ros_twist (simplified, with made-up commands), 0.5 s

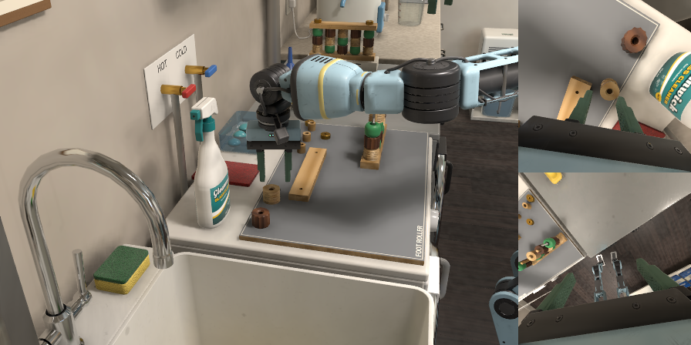R 428 -56 1173, 0 0 -100, 0 -100 0, 110. L 523 585 922, -1 0 -100, 84 54 -1, 44. Base. Camera -92 1441 1509, 53 -69 -48, -80 -59 -3

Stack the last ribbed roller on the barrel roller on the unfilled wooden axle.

right_twist: {linear: {x: 0.000, y: 0.000, z: 0.000}, angular: {x: 0.00, y: 0.00, z: 0.00}}
right_gripper: {position: 0.110}
left_twist: {linear: {x: 0.006, y: 0.017, z: -0.006}, angular: {x: -0.01, y: -0.01, z: 0.04}}
left_gripper: {position: 0.044}
cmd_vel: {linear: {x: 0.000, y: 0.000}, angular: {z: 0.000}}
